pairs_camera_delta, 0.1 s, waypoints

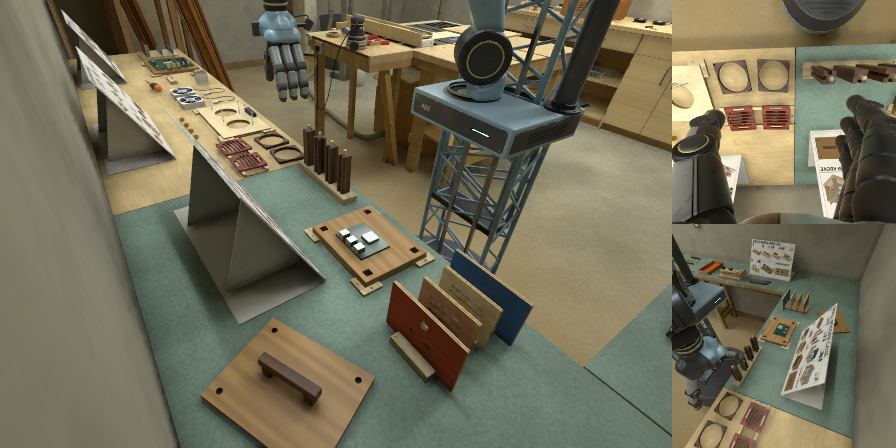R -153 -394 1000, -2 79 62, 48 55 -68, 152, tips 0 -89 176, 30 86 179, 0 86 179, -30 86 179. Base. Camera 554, 2 -79 -62

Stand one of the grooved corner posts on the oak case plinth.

position x=+10 y=+5 z=-3 rotation rx=-0.2 ry=+4.6 rz=+3.6 grip=-17 thumb thumb_x=+0 thumb_y=+10 thumb_z=-1 index index_x=+0 index_y=-9 index_z=-1 middle middle_x=+0 middle_y=-9 middle_z=-1 ring ring_x=+0 ring_y=-9 ring_z=-1 | base forward=+1 left=+0 turn_left=+0.0
